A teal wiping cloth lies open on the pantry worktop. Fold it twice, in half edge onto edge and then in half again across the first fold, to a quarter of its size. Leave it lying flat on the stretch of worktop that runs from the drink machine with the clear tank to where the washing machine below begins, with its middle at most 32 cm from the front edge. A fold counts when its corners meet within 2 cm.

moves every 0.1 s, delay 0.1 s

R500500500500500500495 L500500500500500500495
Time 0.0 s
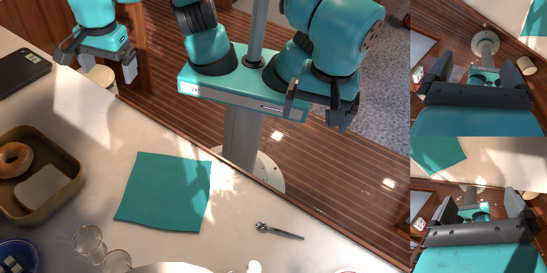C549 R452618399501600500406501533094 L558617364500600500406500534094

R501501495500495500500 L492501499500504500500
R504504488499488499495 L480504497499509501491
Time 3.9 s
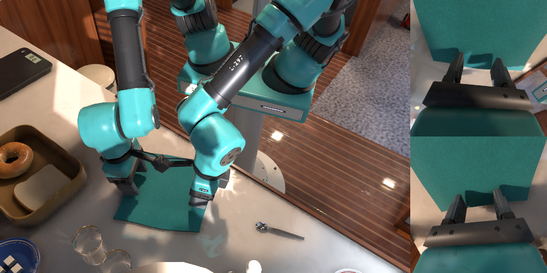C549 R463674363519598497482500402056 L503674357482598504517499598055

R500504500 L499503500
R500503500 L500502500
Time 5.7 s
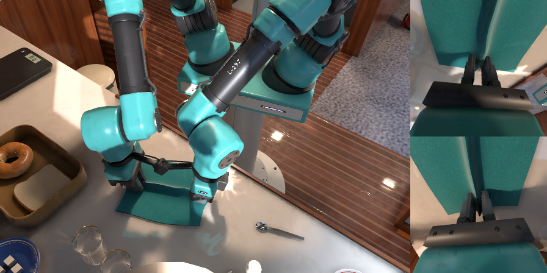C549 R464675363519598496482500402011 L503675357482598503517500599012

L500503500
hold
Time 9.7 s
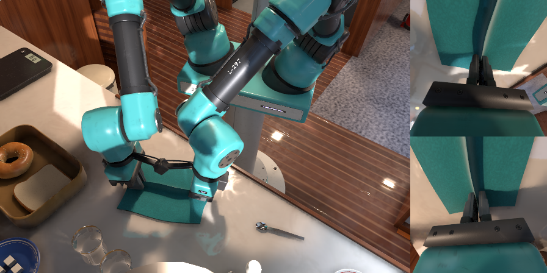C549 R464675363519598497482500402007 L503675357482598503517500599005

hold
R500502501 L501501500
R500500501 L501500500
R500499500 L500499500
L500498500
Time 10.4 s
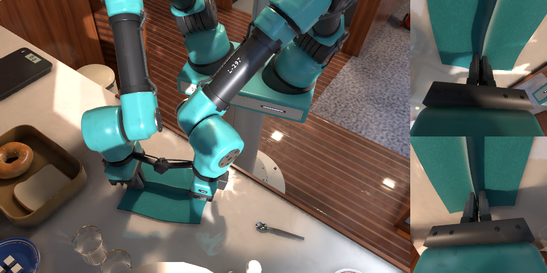C549 R464675363519598497482500402007 L502675357482598503517500599005

hold
R500486500500500499500 L501487499500500501500
R502473500 L502473499
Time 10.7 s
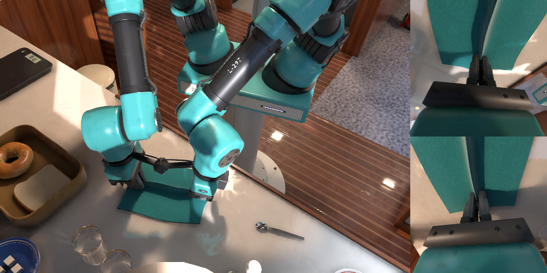C549 R464675363519598497482501402006 L503674357482598504517500599005

R505464500499500498500 L505464499500501502500
R508462498 L509462499501501502500
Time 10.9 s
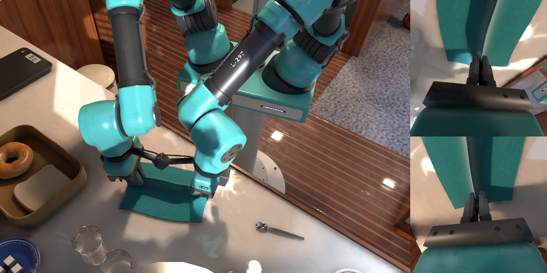C549 R464667363520598497483500402006 L503667356480598503517500599005

R512461497499500498500 L513462498501500502500
R515464497500500498500 L516464497501500502500
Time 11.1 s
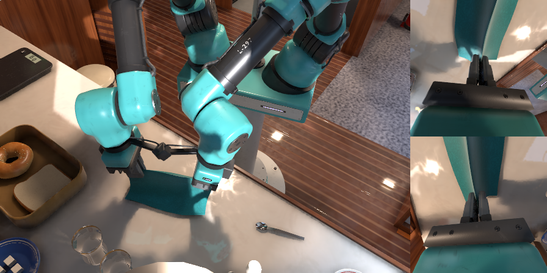C549 R467659363521598496483500402006 L505659356478598504518500598005

R516470497500500498500 L517471497
R516477497 L517478497500500501500
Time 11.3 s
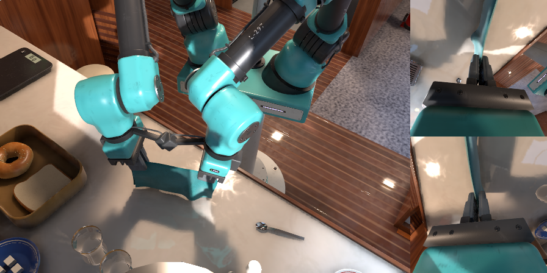C549 R470651362523597496483500402006 L509651356477597504518500598005

R509488499 L510488498500500501500
R503496500
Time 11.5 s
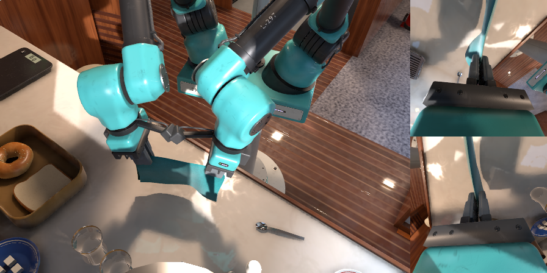C549 R473647362524597496483500402006 L512647355476597504517500598005

hold
hold
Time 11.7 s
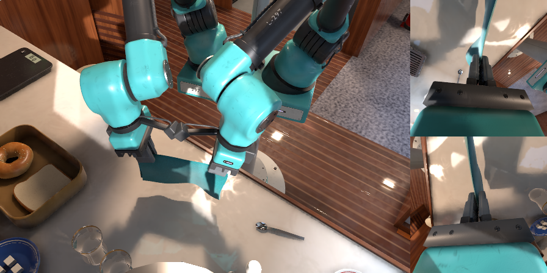C549 R474647362524597496483500402006 L512647355476597504518500598005

hold
hold
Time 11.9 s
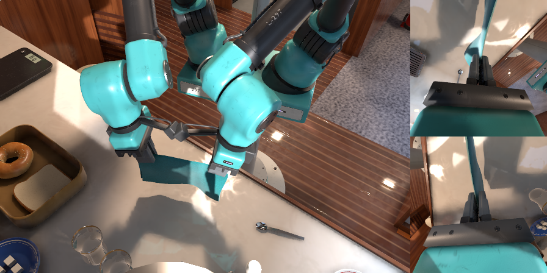C549 R474647362524597496483500402006 L512647355476597504518500598005

hold
hold
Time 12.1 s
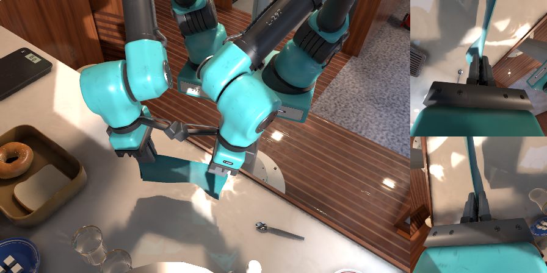C549 R474647362524597496483500402006 L512647355476597504518500598005

hold
hold
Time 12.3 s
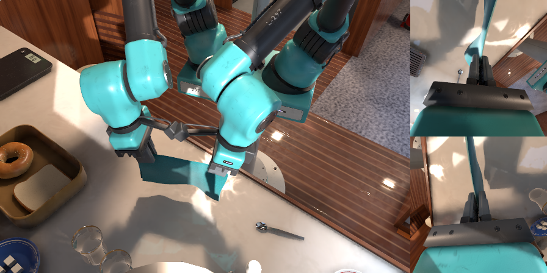C549 R473647362524597496483500402006 L512647355476597504518500598005

hold
hold
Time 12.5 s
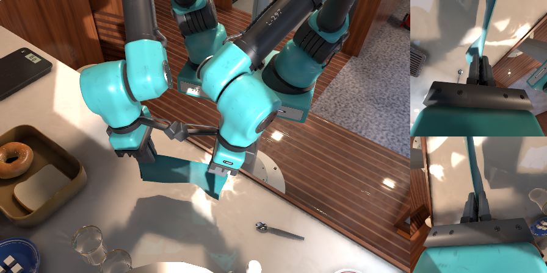C549 R473647362524597496483500402006 L512647355476597504518500598005

hold
hold
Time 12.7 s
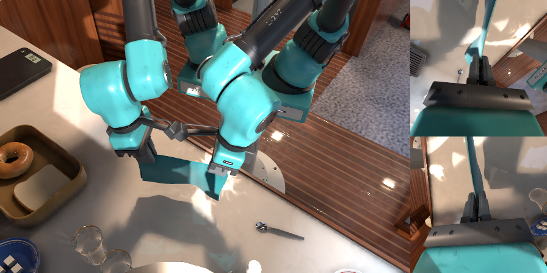C549 R473647362524597496483500402006 L512647355476597504518500598005

hold
hold
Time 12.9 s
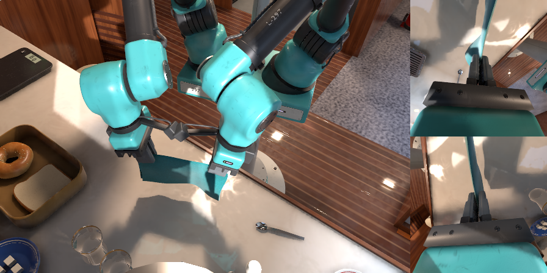C549 R473647362524597496483500402006 L512647355476597504518500598005

R505500498501507498500 L504500496502497501500
R510500497502514497500 L508500493503493501500
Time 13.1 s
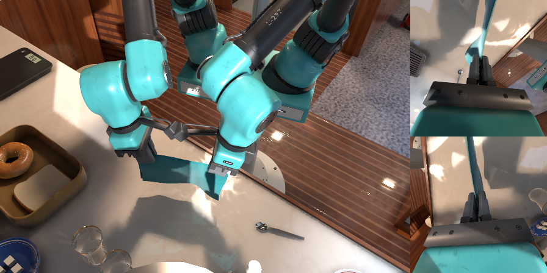C549 R474647362524597495481500402006 L512647355476597505517500599005

R512500496503517496500 L510500491504491502500
R512500497503518496500 L509500492505491503500
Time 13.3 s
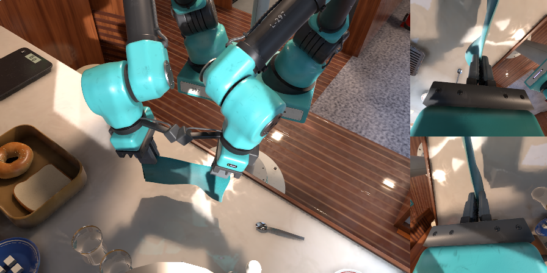C549 R476647361526596494470503405006 L514647353474596506511497599005

R513500496503518496500 L509500492505492502500
R513500497503517496500 L507499493505492502500
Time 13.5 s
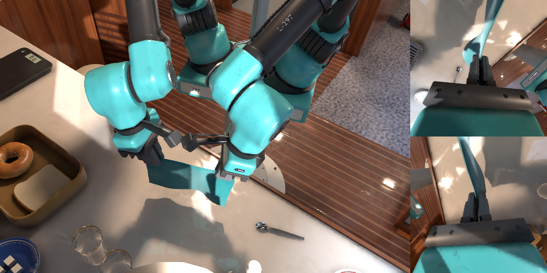C549 R479647360528596493457506410006 L516647351471596508505493600005

R513500496503517495500 L507500492505492502500
R513500496503517495500 L506500493505492502500
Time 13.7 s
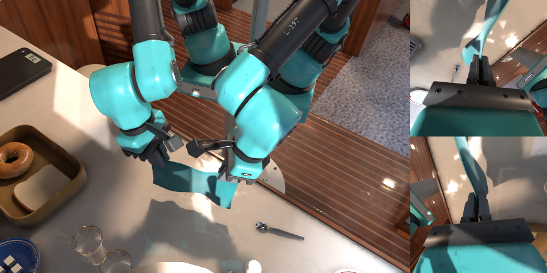C549 R482647359530595491446510416006 L518647350470595509499490599005

R513500496503517495500 L505500494505492502500
R514500496503517495500 L505500494506491502500
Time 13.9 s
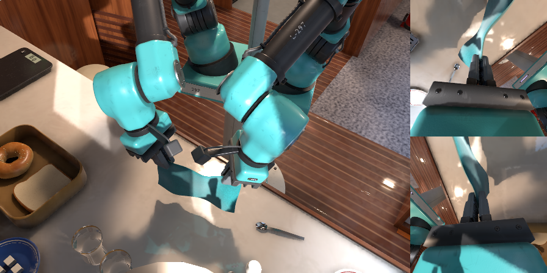C549 R485647358533594489436514424006 L519647348468594511493486599005

R514500496503517495500 L504500495506491502500
R513500496504517495500 L503500495506492501500
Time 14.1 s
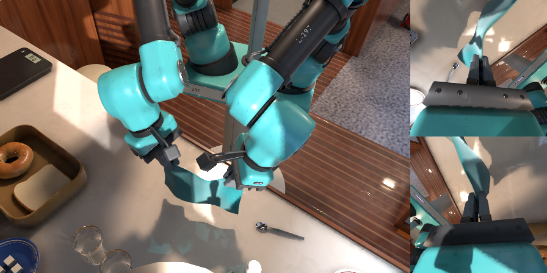C549 R488647357535593487428518433006 L520647347466593513487482597005

R513500496504517495500 L502500495507492501500
R513500496503517495500 L502501496507492501500
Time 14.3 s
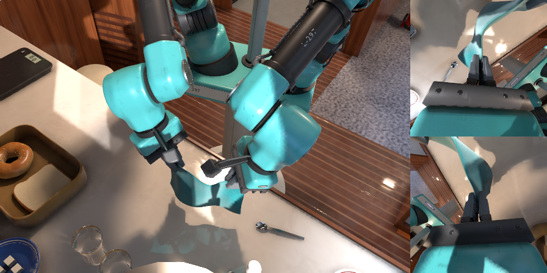C549 R490647356537592486420523444006 L521647346464592515481477596005

R513500496503517495500 L501500497506493501500
R512500496504517494500 L500500498507493501500
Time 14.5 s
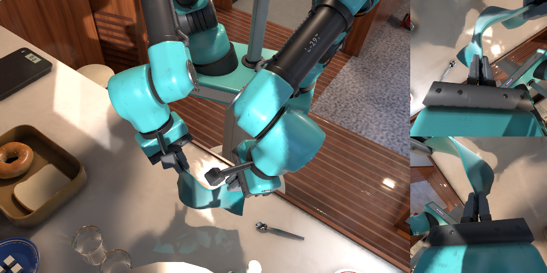C549 R493647356538591483415527455006 L521647345462591517476473593005

R512500496504516494500 L499500498507492501500
R512499496504516494500 L498500499507492500500
